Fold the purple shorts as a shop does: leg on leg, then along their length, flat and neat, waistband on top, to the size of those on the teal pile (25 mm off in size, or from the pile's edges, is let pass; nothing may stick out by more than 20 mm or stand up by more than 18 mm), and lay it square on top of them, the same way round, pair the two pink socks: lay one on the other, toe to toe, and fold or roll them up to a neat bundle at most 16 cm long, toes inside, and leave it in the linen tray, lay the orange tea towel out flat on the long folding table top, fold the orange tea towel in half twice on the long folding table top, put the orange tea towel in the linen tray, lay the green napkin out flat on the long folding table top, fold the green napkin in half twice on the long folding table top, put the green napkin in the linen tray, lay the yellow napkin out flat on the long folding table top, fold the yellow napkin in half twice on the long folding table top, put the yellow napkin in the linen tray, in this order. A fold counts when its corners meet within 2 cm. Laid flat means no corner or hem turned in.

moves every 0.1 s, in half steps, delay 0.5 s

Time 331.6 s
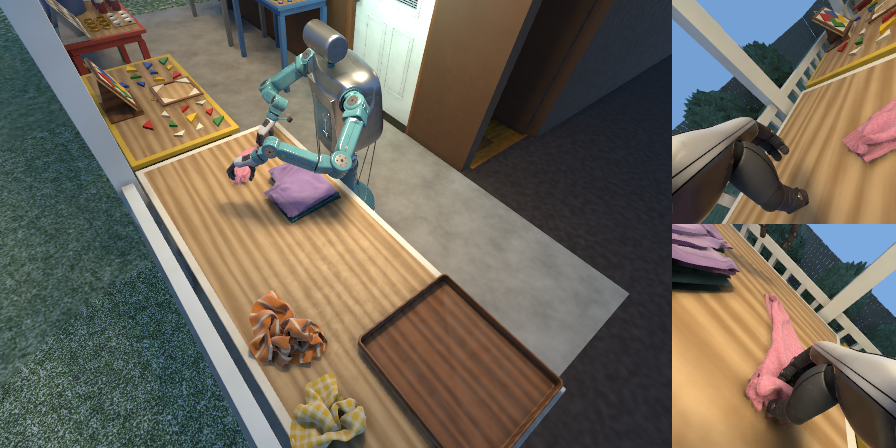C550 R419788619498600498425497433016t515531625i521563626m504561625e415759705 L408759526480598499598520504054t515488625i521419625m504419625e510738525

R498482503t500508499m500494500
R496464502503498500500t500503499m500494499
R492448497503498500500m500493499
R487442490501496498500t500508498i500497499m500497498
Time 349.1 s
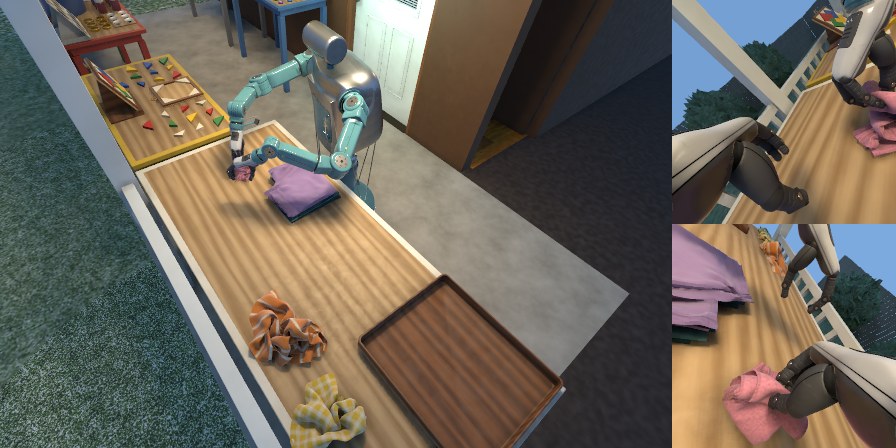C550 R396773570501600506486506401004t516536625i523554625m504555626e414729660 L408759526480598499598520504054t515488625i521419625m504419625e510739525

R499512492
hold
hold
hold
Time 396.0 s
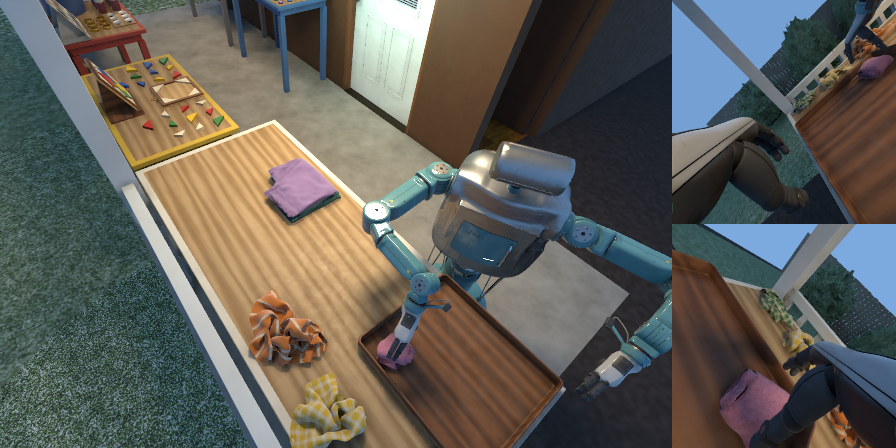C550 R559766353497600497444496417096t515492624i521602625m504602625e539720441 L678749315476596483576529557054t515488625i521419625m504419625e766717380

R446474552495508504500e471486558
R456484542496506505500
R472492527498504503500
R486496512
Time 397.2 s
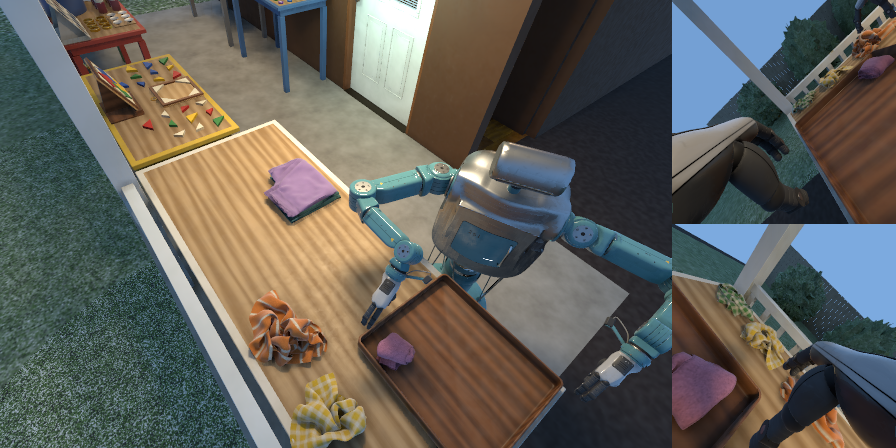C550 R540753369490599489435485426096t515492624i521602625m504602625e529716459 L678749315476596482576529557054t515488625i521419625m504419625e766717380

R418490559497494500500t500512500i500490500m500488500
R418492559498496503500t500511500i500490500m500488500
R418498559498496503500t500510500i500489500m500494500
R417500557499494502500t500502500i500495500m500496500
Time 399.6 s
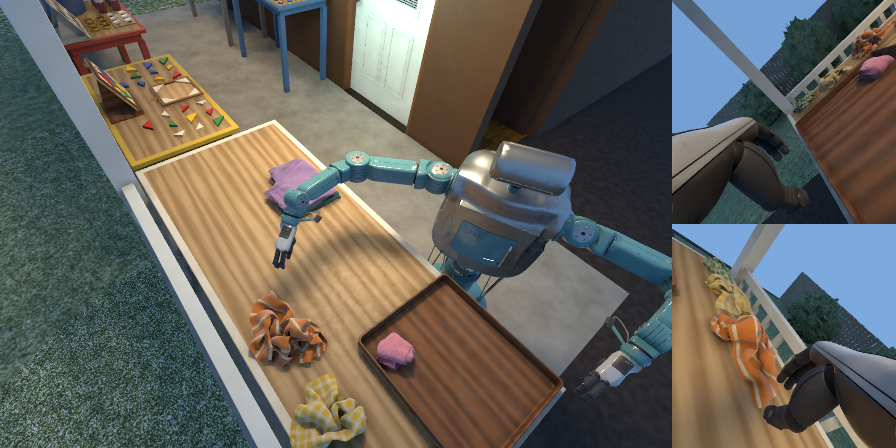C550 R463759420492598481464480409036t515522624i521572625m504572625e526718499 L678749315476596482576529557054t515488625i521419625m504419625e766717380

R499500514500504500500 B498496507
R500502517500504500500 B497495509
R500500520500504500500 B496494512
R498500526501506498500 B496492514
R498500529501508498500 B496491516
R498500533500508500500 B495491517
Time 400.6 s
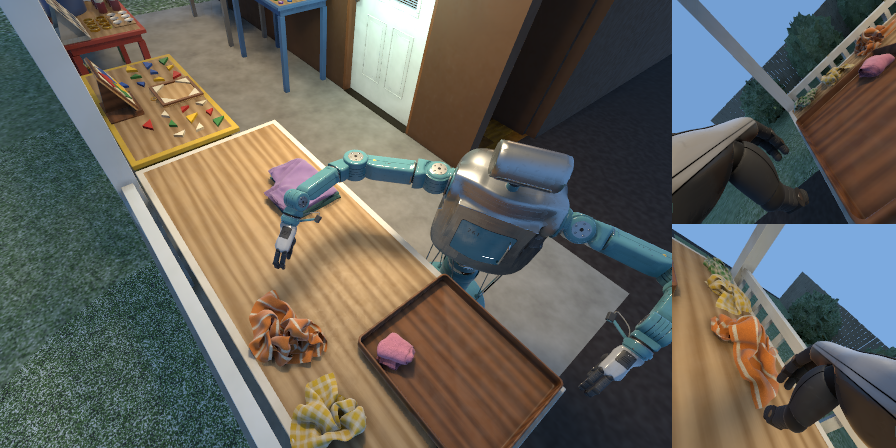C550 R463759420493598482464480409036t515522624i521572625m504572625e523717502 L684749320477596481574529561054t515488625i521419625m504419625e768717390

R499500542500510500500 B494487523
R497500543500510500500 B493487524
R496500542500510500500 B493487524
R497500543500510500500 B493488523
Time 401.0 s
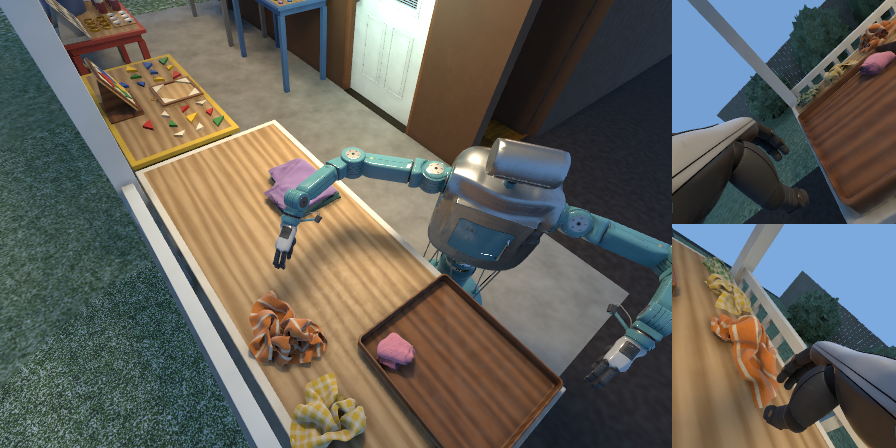C550 R463759420492598482463480409036t515522624i521572625m504572625e521716505 L690749325478596480570529565054t515488625i521419625m504419625e770717401

R499500542500510500500 B494488523
R497500540500508500500 B494488522
R498500539501508498500 B494488522
R498500536501508498500 B494488520
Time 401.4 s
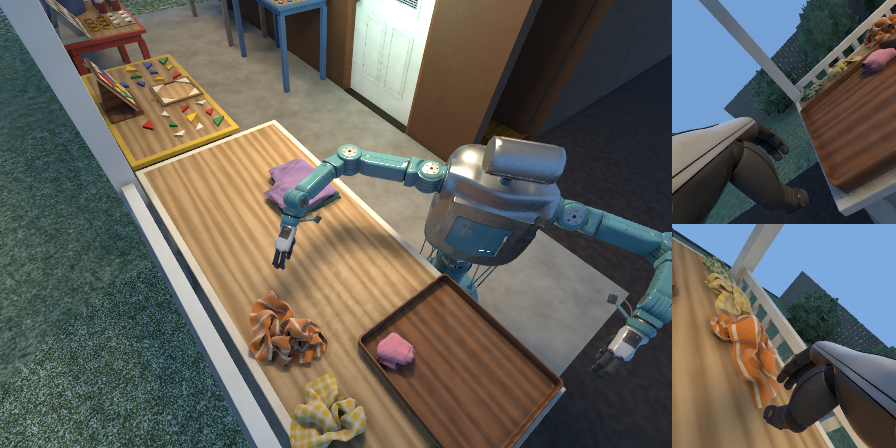C550 R463759420492598482464480409036t515522624i521572625m504572625e517715508 L697749333480596479565529570054t515488625i521419625m504419625e772717414

R499500534500508500500 B494489519
R496500532500508500500 B495491518
R498500529500506500500 B495492516
R499500524500506500500 B496493514
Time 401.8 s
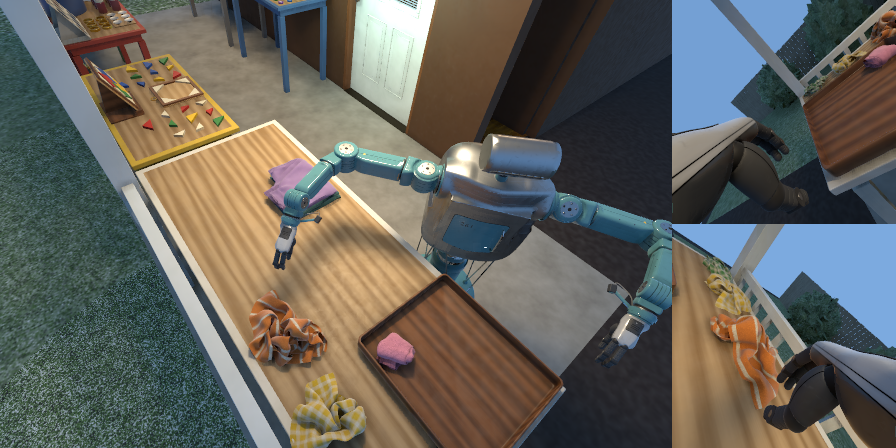C550 R463759420492598482464480409036t515522624i521572625m504572625e514714510 L704749340481596477560529574054t515488625i521419625m504419625e772717426

R499502522500504500500 B497493511
R498500516500504500500 B497494509
R499500512 B498496507
R500498510500502500500 B499498505
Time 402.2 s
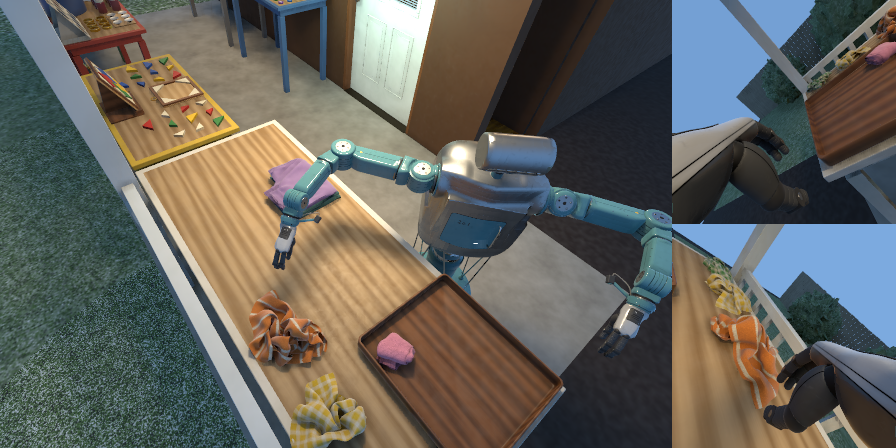C550 R463759420492598482464480409036t515522624i521572625m504572625e512712511 L709749347483596476556529578054t515488625i521419625m504419625e772717436

B499499503
hold
hold
hold
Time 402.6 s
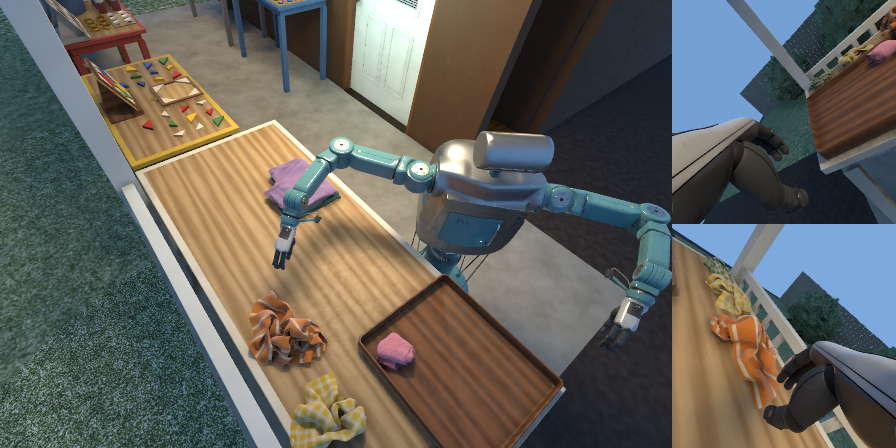C550 R462759420492598482464480409036t515522624i521572625m504572625e510711512 L711749351484596476553529579054t515488625i521419625m504419625e772717442

hold
hold
R498502499
R490510493503496500500
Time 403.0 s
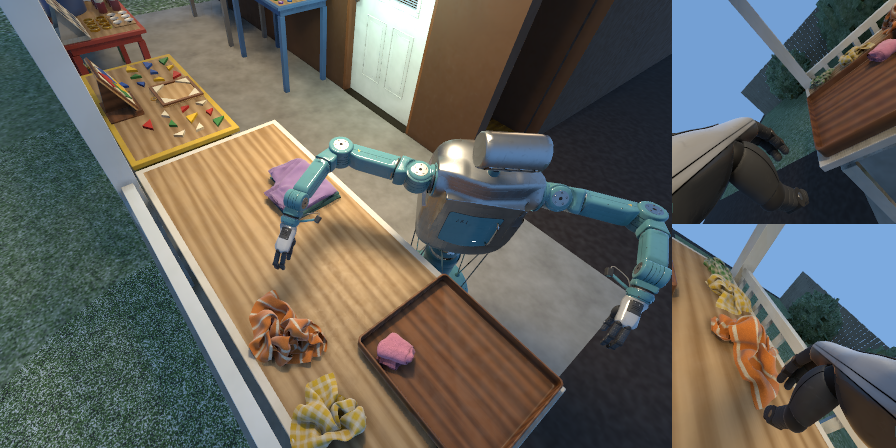C550 R463759420492598482464480409036t515522624i521572625m504572625e510711512 L712749352484596476553529580054t515488625i521419625m504419625e772717443

R484520485506494499500t500504500i500497500m500499500
R475532476507490498500t500501500i500499500m500498500
R469540472510488497500t500502500i500499500m500499500
R467546470511486496500t500506499i500496499m500498499
R470550473511486496500t499500500i500499500m500500501
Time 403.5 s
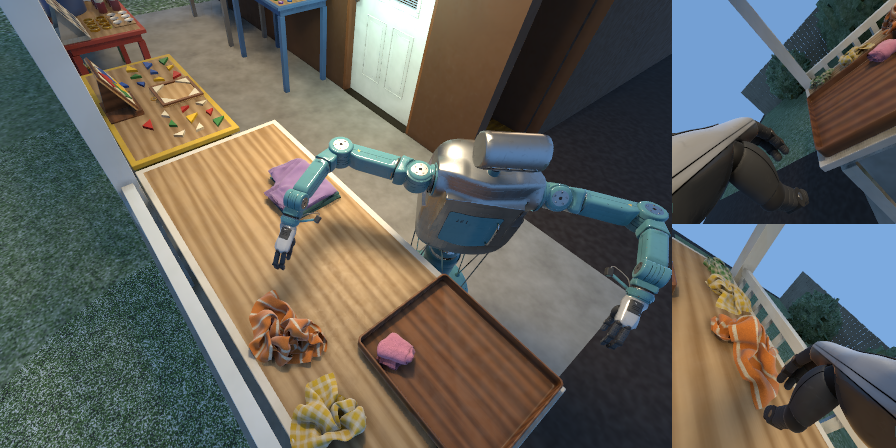C550 R462759419493598482465481408036t515522624i521572625m504572625e510712511 L712749352484596476553529580054t515488625i521419625m504419625e772717443

R474552475510486497500t500504500i500497500m500498500
R476554475510488497500t500498501i500501501m500499501
R480554477508492499500m500499500
R484554481507494500500
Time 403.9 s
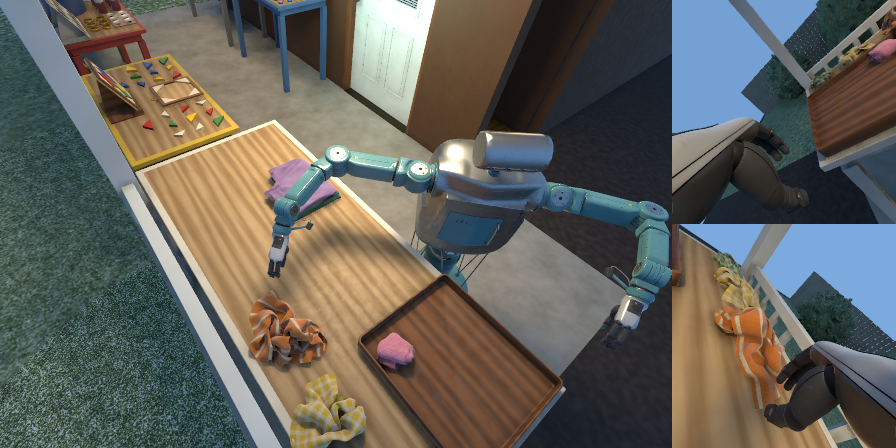C550 R456767414496599488472488405030t516525624i521570625m504570625e507715499 L712749352484596476553529580054t515488625i521419625m504419625e772717443

R491546486
R494534488502498501500
R496518495
hold
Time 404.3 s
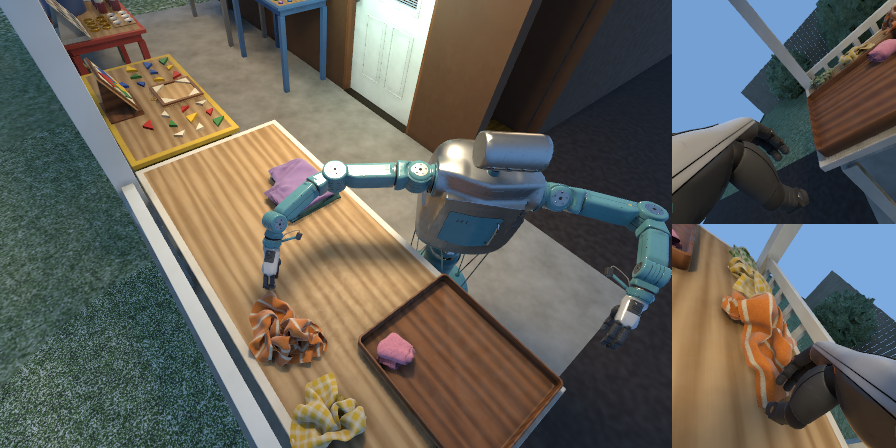C550 R451778409500600495481495402029t515526624i521569626m504569626e506720482 L712749352484596476553529580054t515488625i521419625m504419625e772717443

hold
hold
hold
R500504497
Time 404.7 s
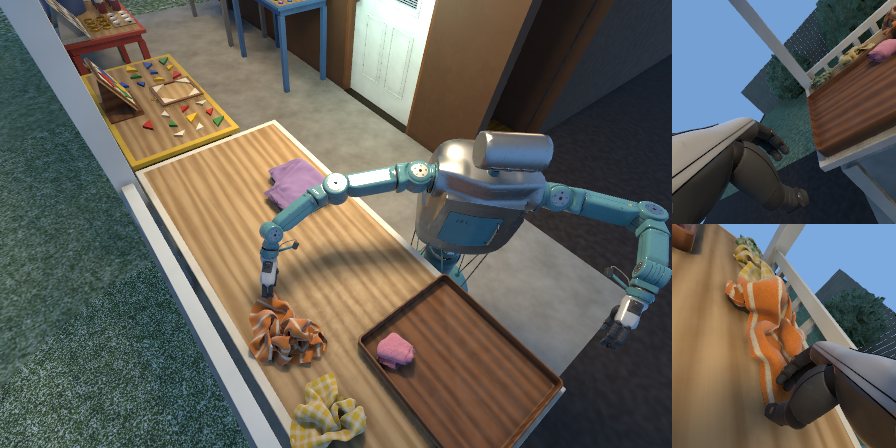C550 R450786407500600497483497402030t515525624i521569626m504569625e507724475 L712749352484596476553529580054t515488625i521419625m504419625e772717443

R499508494
R499510494
R501510496
R500510497
R501510496
R501510496
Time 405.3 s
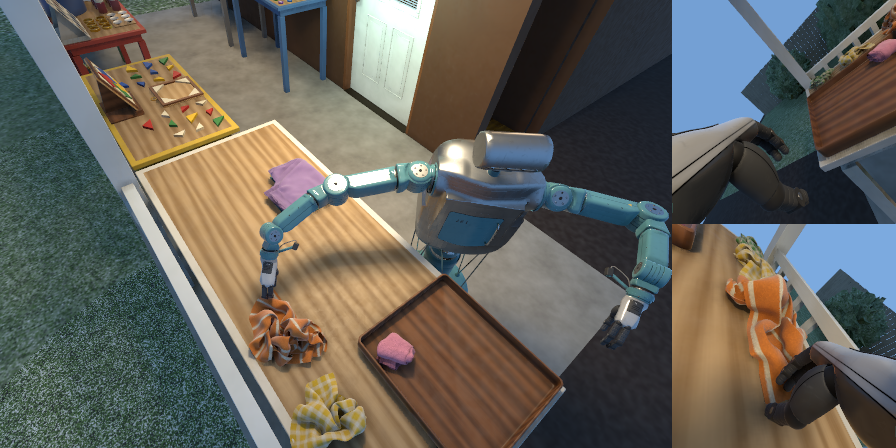C550 R450786406499600497482497402030t515525624i521569626m504569625e507724474 L712749352484596476553529580054t515488625i521419625m504419625e772717443

R500500500
hold
hold
hold
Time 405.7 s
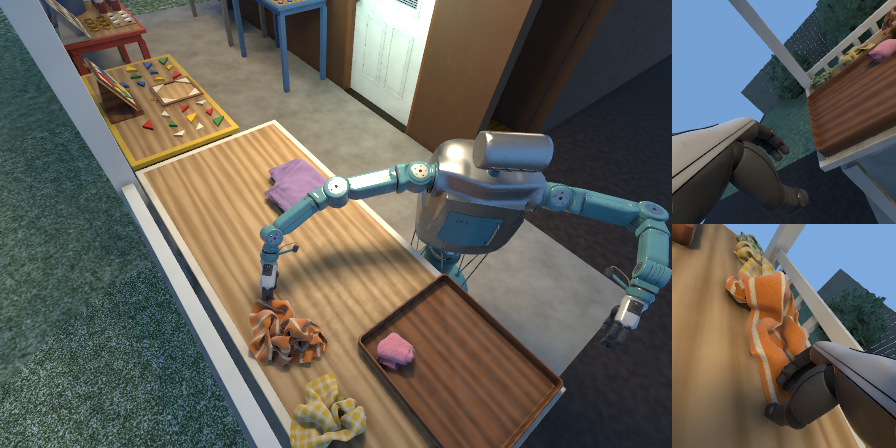C550 R450788405499600496482496402030t515524624i521569626m504569625e507725472 L712749352484596476553529580054t515488625i521419625m504419625e772717443

hold
hold
R500502500
hold
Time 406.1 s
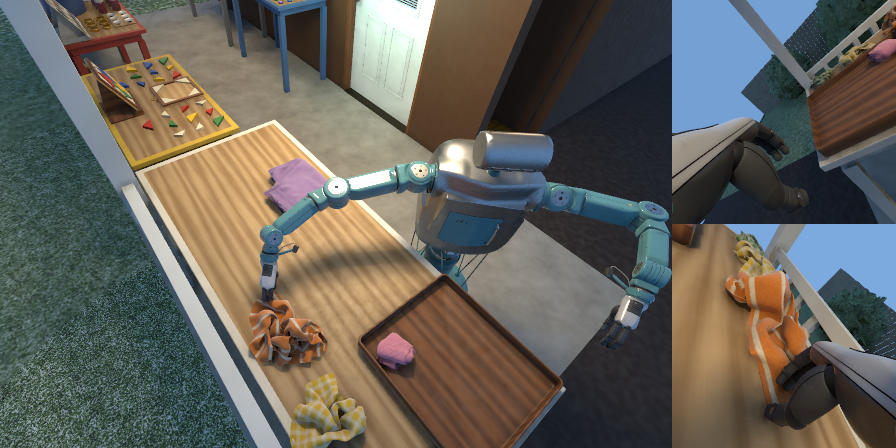C550 R450788405500600497483497402030t515524624i521569626m504569625e507725472 L712749352484596476553529580054t515488625i521419625m504419625e772717443

R500504500
R500506500
hold
Rt499499500
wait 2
Rt500505500i500494500m500495500
R500506500
Ri500494500m500495500
R501506498500500500500t500506500i500494500m500495500
Ri500494500m500495500
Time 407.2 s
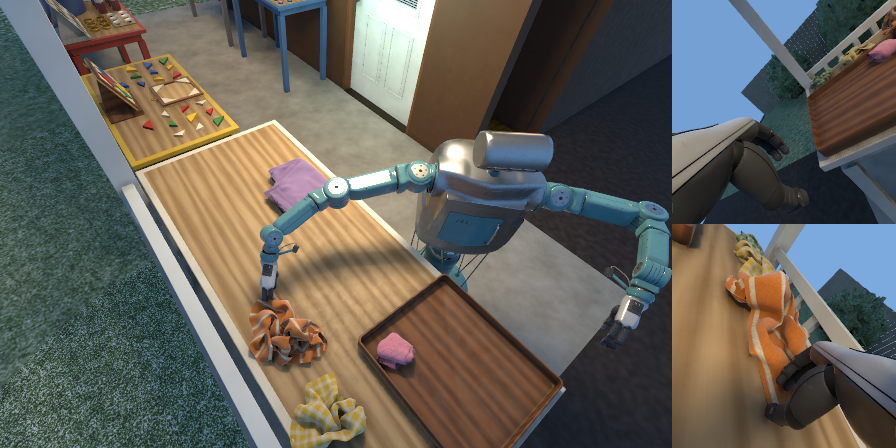C550 R450788405500600497482497402030t515525624i521569626m504569625e507725472 L712749352484596476553529580054t515488625i521419625m504419625e772717443

R500506497t500506500i500493500m500495500
Rt500507500i500493500m500494500
Rt500508499i500493499m500494499
Rt500509499i500493499m500494500
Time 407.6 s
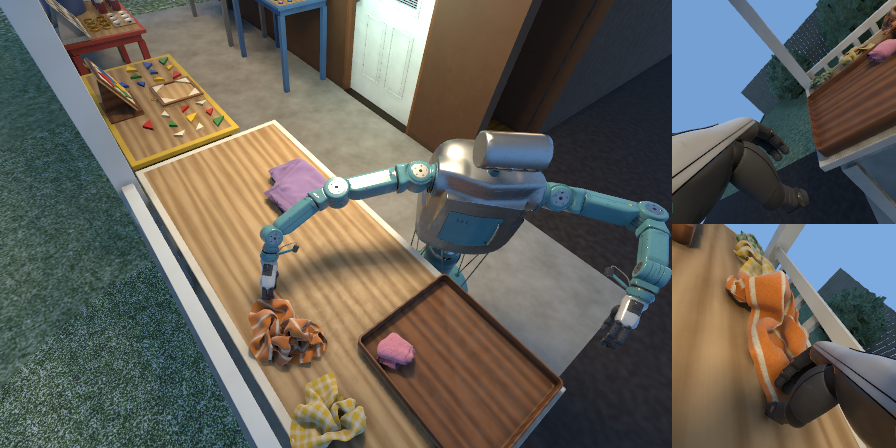C550 R450788406500600497482497402021t515527625i521562626m504563626e507725472 L712749352484596476553529580054t515488625i521419625m504419625e772717443

R500504497t500509499i500494499m500495500
R501504498i500495499m500495500
R501506498t500507500m500494500
R500506500t500506499i499498499m500497499
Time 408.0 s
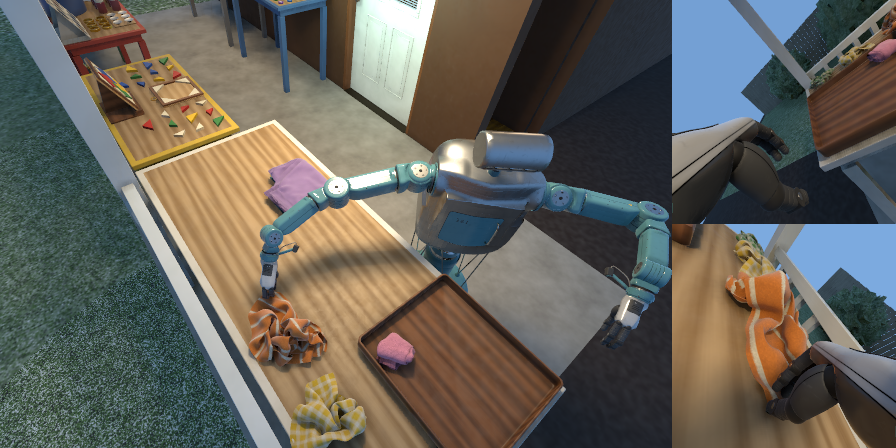C550 R450788406500600497482497402009t515531625i521553626m504556625e507725472 L712749352484596476553529580054t515488625i521419625m504419625e772717443

Rt501512496i499492497m500496498
Rt502520493i498487495m500494497
Rt502525490i498483492m501493496
Ri497484493
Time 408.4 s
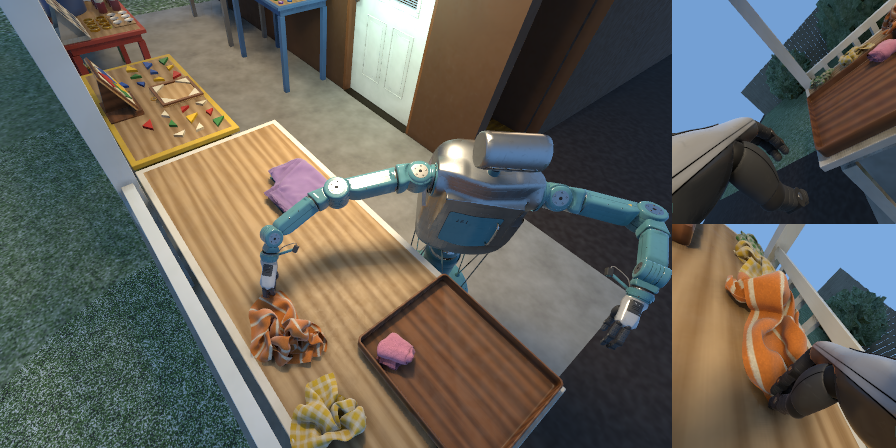C550 R450788405500600497482497402000t515536626i522550626m504551626e507725472 L712749352484596476553529580054t515488625i521419625m504419625e772717443

hold
Rm500494497
hold
R500498500i495487494
R501486498497500500500
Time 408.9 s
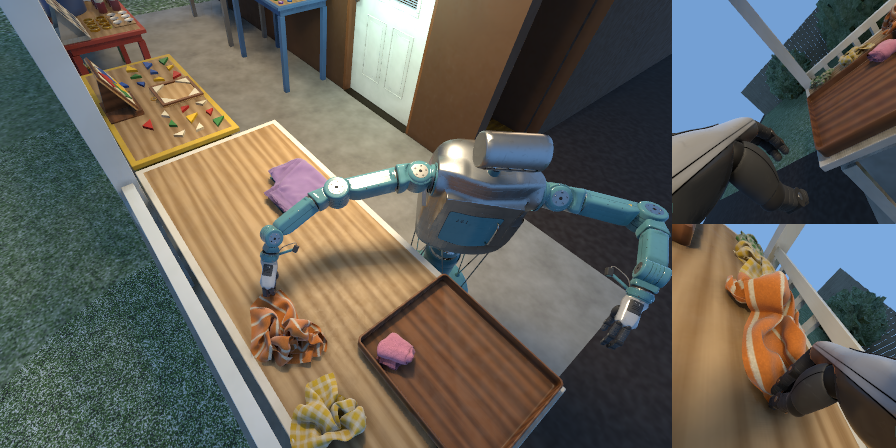C550 R450788405500600497482497402000t515536625i521550626m505548625e507725472 L712749352484596476553529580054t515488625i521419625m504419625e772717443

R504472498494500501500
R508454499492500501500
R512444501489500502500
R514442505486502502500
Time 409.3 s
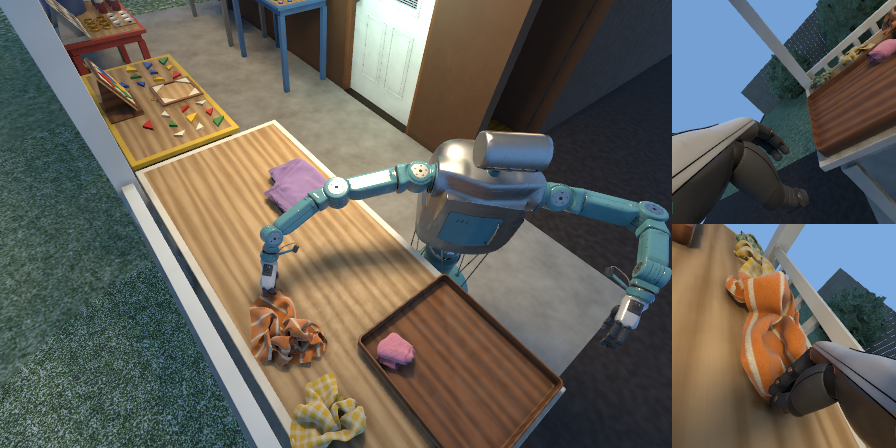C550 R450788406500600497482497402000t514537625i524547625m504548625e507725472 L712749352484596476553529580054t515488625i521419625m504419625e772717443

R516444509485504504500
R520446513483504502500
R526448515483504502500
R528450519483504502500
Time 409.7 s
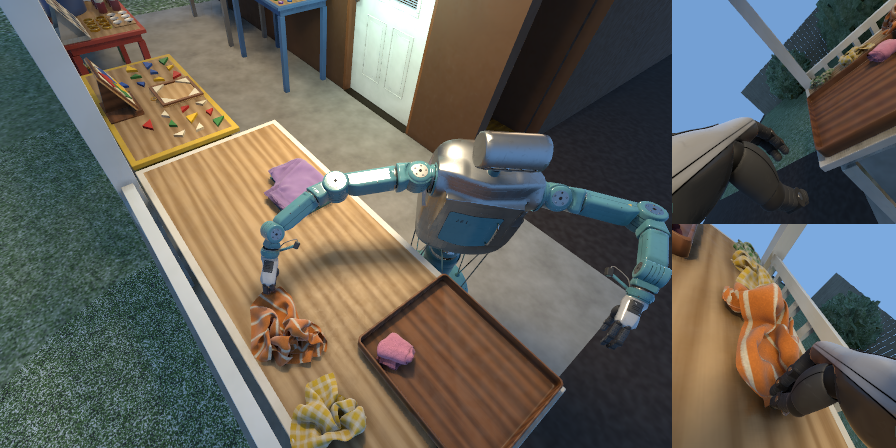C550 R452780405499600492482491402000t514537625i522548625m504548625e506721480 L712749352484596476553529580054t515488625i521419625m504419625e772717443

R527452518483502502500
R521462516487502500500
R514476511492502501500
R508490506
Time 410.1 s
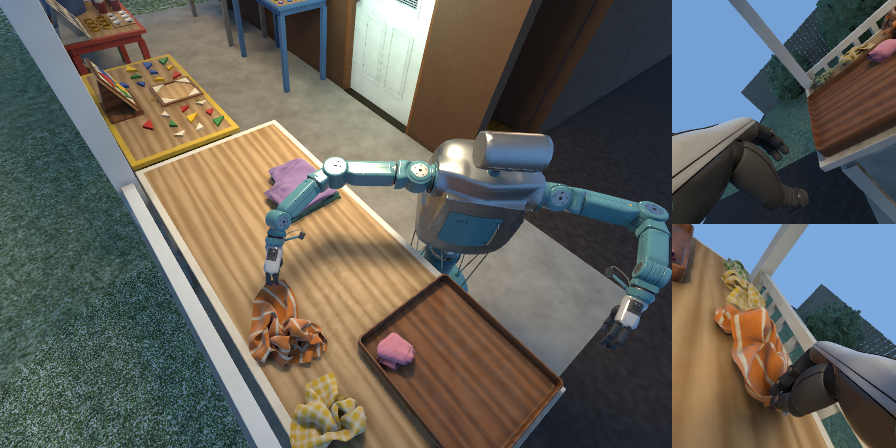C550 R456768407496598480480480404000t514537625i522548625m504548625e506716494 L712749352484596476553529580054t515488625i521419625m504419625e772717443

hold
hold
hold
hold
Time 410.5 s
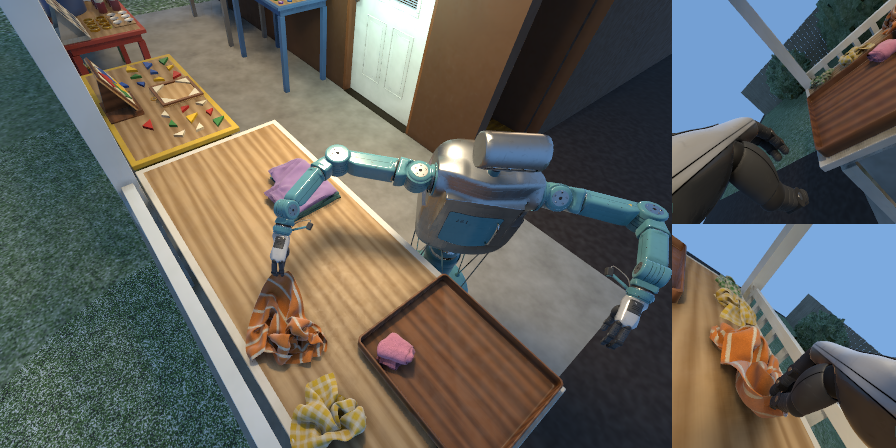C550 R460760410493596472478471407000t514537625i522548625m504548625e508713504 L712749352484596476553529580054t515488625i521419625m504419625e772717443

hold
hold
hold
hold
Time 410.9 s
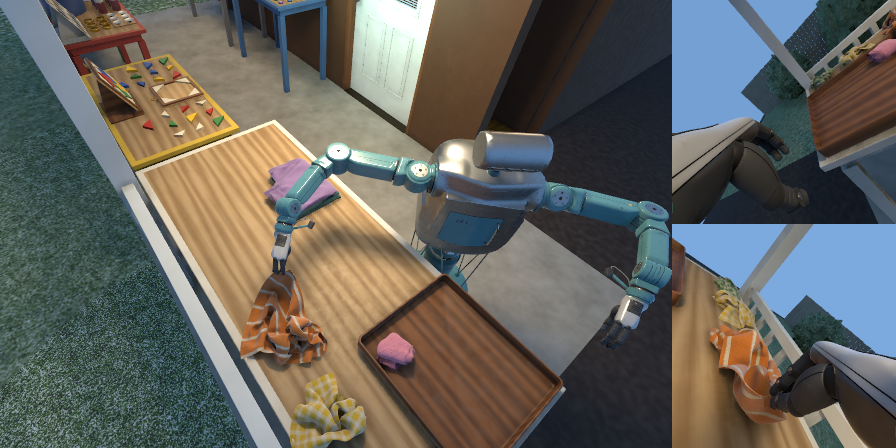C550 R460760410493595471478470407000t514537625i522548625m504548625e508712505 L712749352484596476553529580054t515488625i521419625m504419625e772717443

R506482505497500500500t504527489i497484492m500493496
R513460512494500501500t505532486i496481491m500492495
R520438520492502501500m501491495
R523428522490502503500t506532485m502492495e516490545
R525424524489502502500t506533485i497481490m502491495
R526424525489502502500
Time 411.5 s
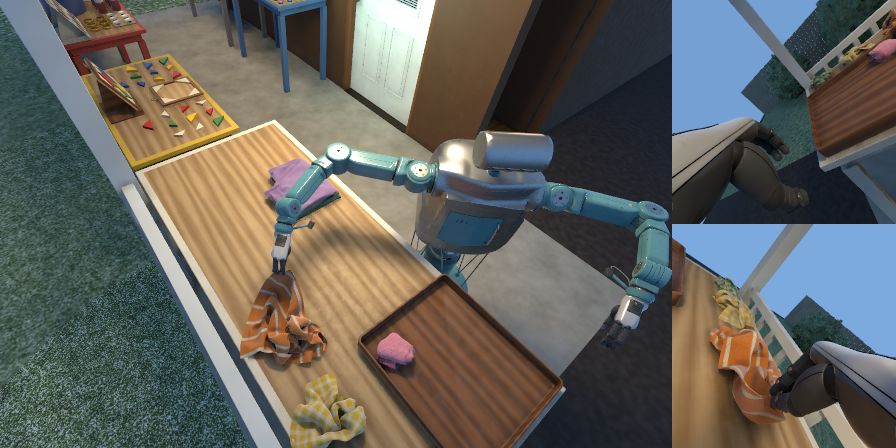C550 R461759410493595471478470407000t513537625i522548625m504548625e508712505 L712749352484596476553529580054t515488625i521419625m504419625e772717443

R528422526488502503500
R530422527488502503500
R527422528489502502500
R525422526489502502500
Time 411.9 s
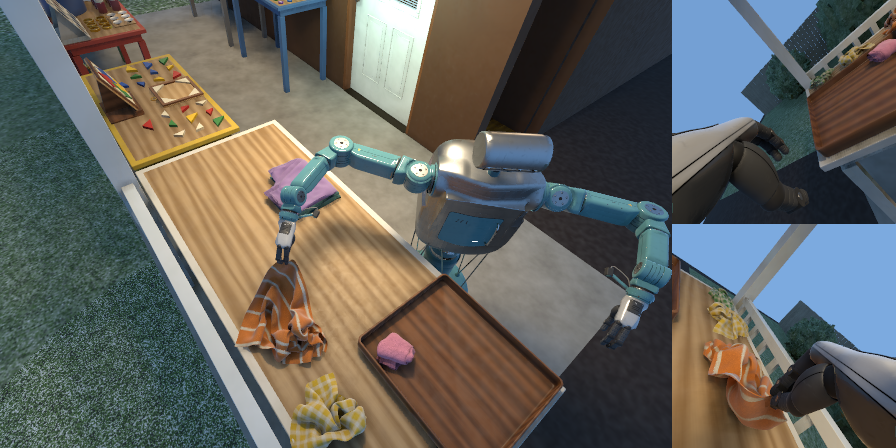C550 R465744415491593464478463410000t513538625i522548625m503548625e511710514 L712749352484596476553529580054t515488625i521419625m504419625e772718443

R525420524489504502500
R525420524489504502500
R524422525490502503500
R520422527489502504500
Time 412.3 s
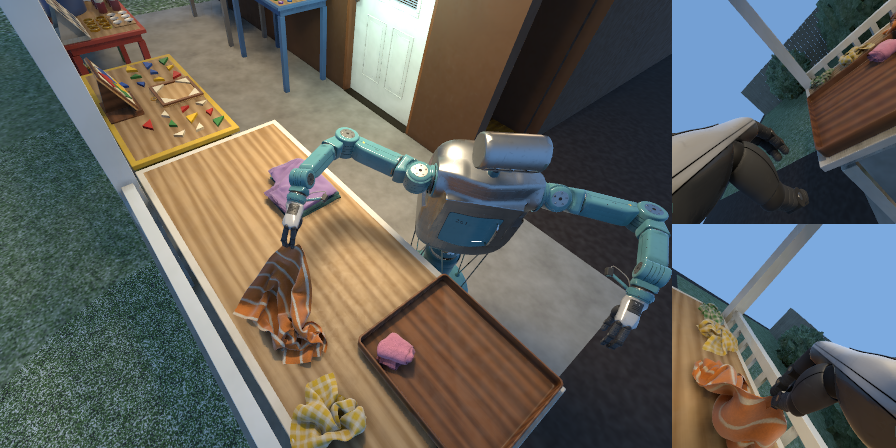C550 R471728420488589457477455414000t512538625i522548625m502548625e516706523 L712749352484596476553529580054t515488625i521419625m504419625e772718443

R520420527489504504500
R520420527489504502500
R518420526489504502500
R515420526489504504500
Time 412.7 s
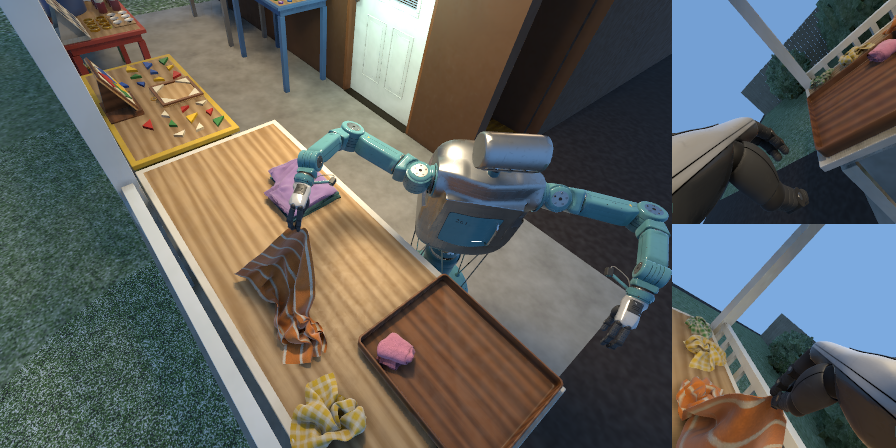C550 R476711425485586450476448418000t512538625i522548625m502548625e520703529 L712749352484596476553529580054t515488625i521419625m504419625e772718443

R517420528489504504500
R518420529489502504500
R516422529490502503500
R513424530489504502500
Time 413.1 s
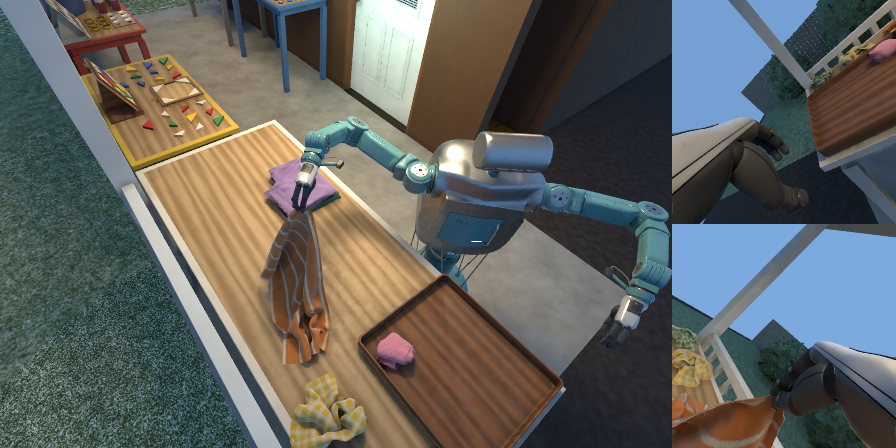C550 R480694430482581444474441423000t512538625i522548625m502548625e524701533 L712749352484596476553529580054t515488625i521419625m504419625e772718443

R511422528488504503500
R512422527489504504500
R507438520492502504500
R504458515493502502500
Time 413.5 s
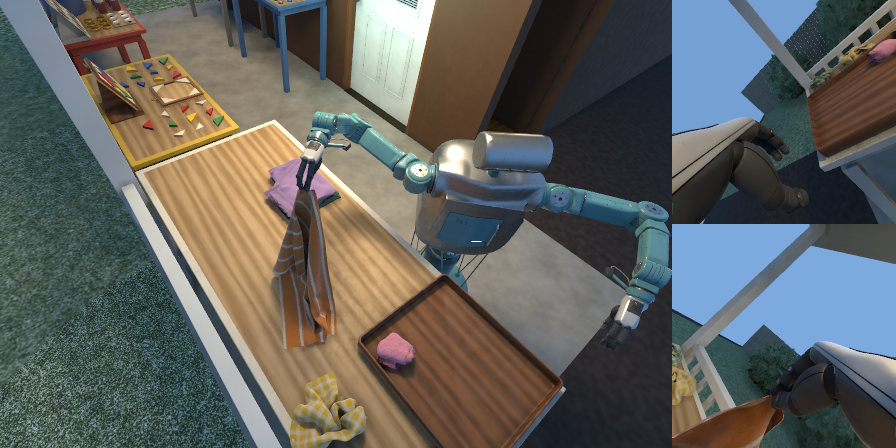C550 R483677436478576439475435428000t512538625i522548625m502548625e526699534 L712749352484596476553529580054t515488625i521419625m504419625e772718443

R501478508
hold
hold
hold
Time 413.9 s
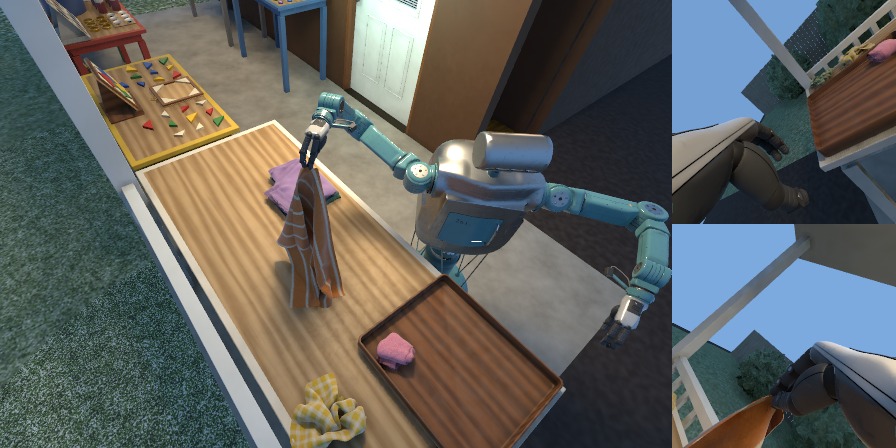C550 R485662442475571434474430434000t512538625i522547625m502547625e527695534 L712749352484596476553529580054t515488625i521419625m504419625e772718443

hold
R501500496 B500500499
R502500491 B499500498
R504500488500498500500 B499499496
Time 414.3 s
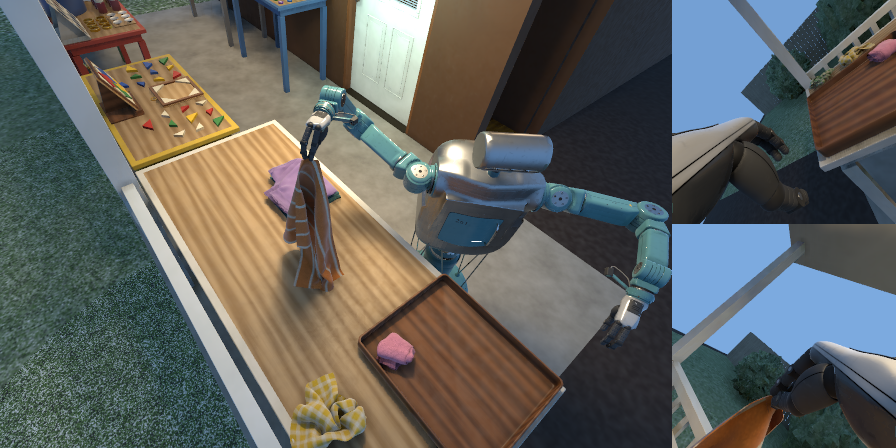C550 R485659443474570433474428435000t512538625i522547625m502547625e527695534 L712749352484596476553529580054t515488625i521419625m504419625e772718443

R506500485500496500500 B498499495
R506500479 B498499493
R509500474500496500500 B497499491
R512498471500496500500e496488492 B497499490
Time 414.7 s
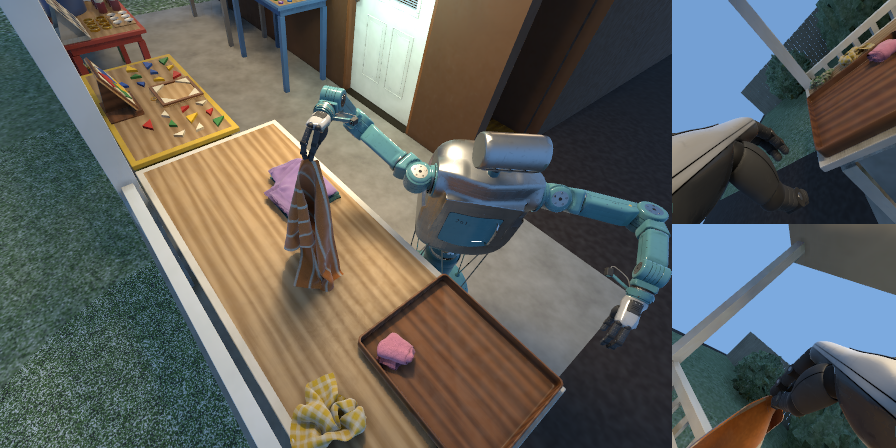C550 R485659442474570433474428435000t512538625i522547625m502547625e527694534 L711749352484596476553529580054t515488625i521419625m504419625e772718443

R511500466500496500500 B497498489
R513500462500494500500 B496498487
R515502456500492500500 B496498485
R517500455498494499500 B495498484
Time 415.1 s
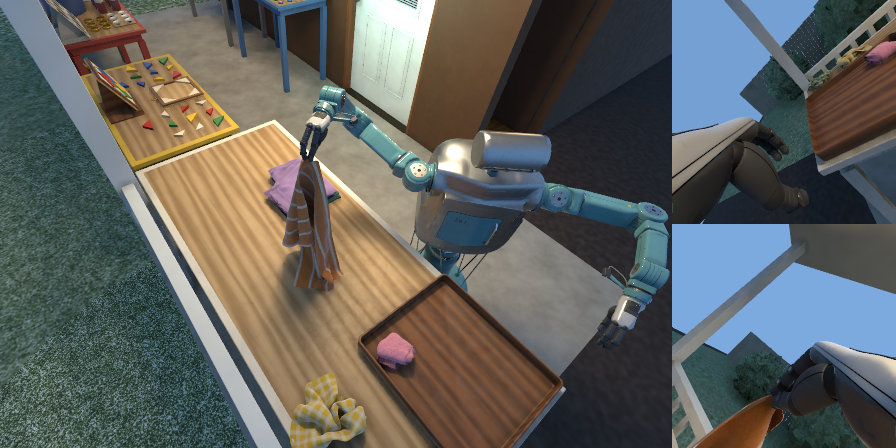C550 R486659442474570433475428435000t512538625i522547625m502547625e526693536 L708749352483596476555529579054t515488625i521419625m504419625e770718441

R519498452497494500500 B495497484
R519500449499492502500 B494497483
R519500444500492500500 B494497481
R520500440500492500500e489476472 B494497480
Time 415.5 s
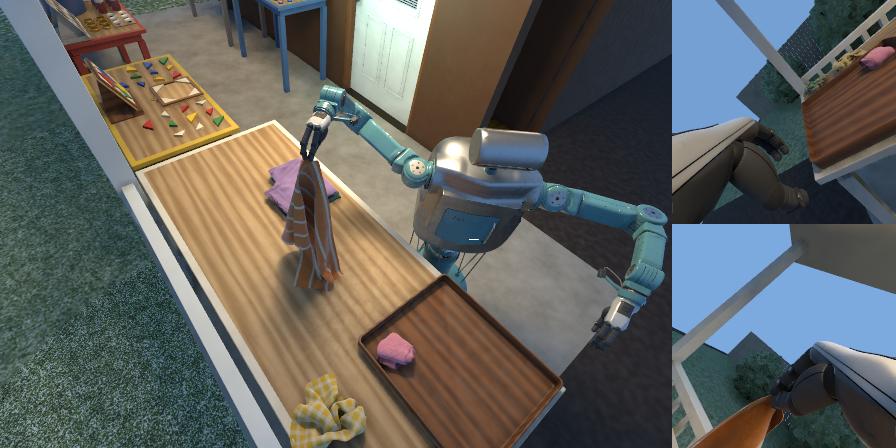C550 R485659442474570433475429435000t512538625i522547625m502547625e525691539 L702749351482596477558529576054t515488625i521419625m504419625e768717438

R523498440500490500500 B494497479
R523500437500490500500 B494497478
R523500437498490499500 B493497477
R523500432498490499500 B493497477
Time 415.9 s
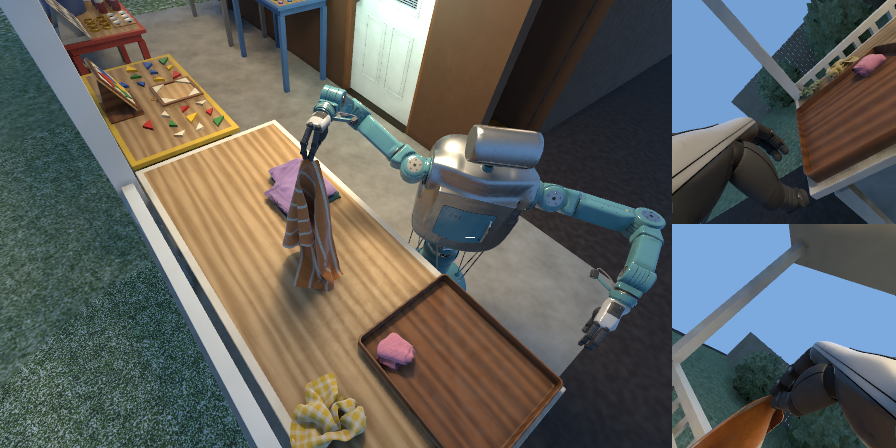C550 R485659442474570433474428435000t512538625i522547625m502547625e524688543 L693749351481596478562529573054t515488625i521419625m504419625e763717434

R525500434499490502500 B493497477
R525500431499490502500 B493497477
R526500429498490499500 B492497476
R526498429498490499500 B492496475
